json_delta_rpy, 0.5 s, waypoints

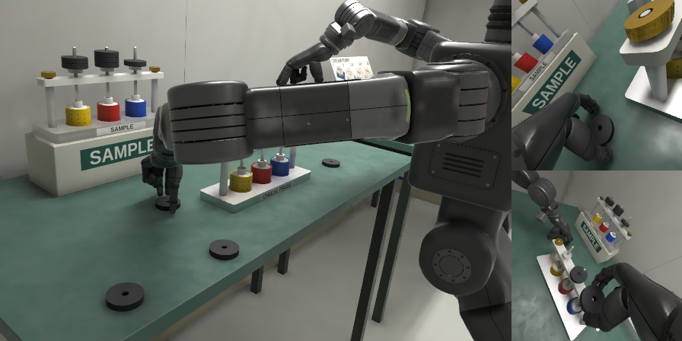R 425 -50 1088, 2 0 -100, 85 52 1, 49, tips 15 11 124, 24 75 126, 6 75 125, -11 43 56, -22 42 51. L 542 262 868, 1 0 -100, -87 49 -1, 75, tips 15 -1 124, 24 -92 126, 6 -92 125, -10 -40 66, -21 -39 59. Base. Camera -119 847 1272, 55 -76 -35, -79 -61 9

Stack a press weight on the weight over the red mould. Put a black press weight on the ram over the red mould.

{"right": {"position": {"x": 42.6, "y": 68.1, "z": -5.9}, "rotation": {"roll": 0.0, "pitch": -0.2, "yaw": -2.5}, "grip": 0.36, "thumb": {"thumb_x": 0.6, "thumb_y": 22.0, "thumb_z": -3.0}, "index": {"index_x": -1.4, "index_y": -9.5, "index_z": -2.2}, "middle": {"middle_x": -0.2, "middle_y": -11.2, "middle_z": -2.7}, "ring": {"ring_x": -0.2, "ring_y": 0.3, "ring_z": -0.1}, "little": {"little_x": 0.4, "little_y": 0.0, "little_z": -0.1}}, "left": {"position": {"x": -0.8, "y": -0.6, "z": 0.1}, "thumb": {"thumb_x": 0.1, "thumb_y": -0.1, "thumb_z": 0.0}, "index": {"index_x": 0.0, "index_y": -0.2, "index_z": 0.0}, "middle": {"middle_x": 0.0, "middle_y": -0.2, "middle_z": 0.0}, "ring": {"ring_x": 0.0, "ring_y": 0.0, "ring_z": 0.1}, "little": {"little_x": 0.3, "little_y": -0.9, "little_z": -0.4}}, "base": {"forward": 0.0, "left": 0.1, "turn_left": 0.0}}
